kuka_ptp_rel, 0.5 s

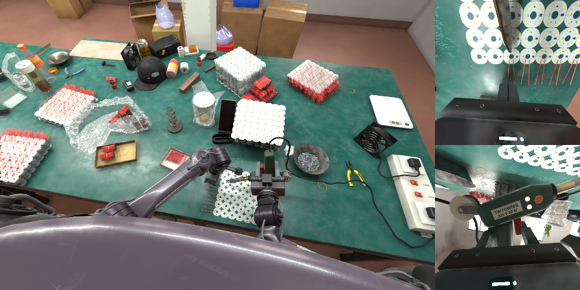R joints 11 29 -80 86 65 -19 19, 480 -103 898, 97 3 -25, -9 96 -26, 54. L joints 12 8 -33 71 -25 -79 140, 438 108 768, 2 16 -99, -99 10 -1, 0. Torso joints 870. Base. Head 12 58. Camera 122 14 1567, 52 11 -85, 21 -98 0

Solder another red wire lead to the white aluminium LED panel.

R: PTP_REL {A1 -2.41, A2 6.86, A3 7.78, A4 9.31, A5 -8.97, A6 -16.84, A7 9.58}
R: GRIP(44.9)
L: PTP_REL {A1 -0.73, A2 0.07, A3 1.04, A4 1.82, A5 -0.54, A6 -1.28, A7 -0.24}
L: GRIP(7.4)
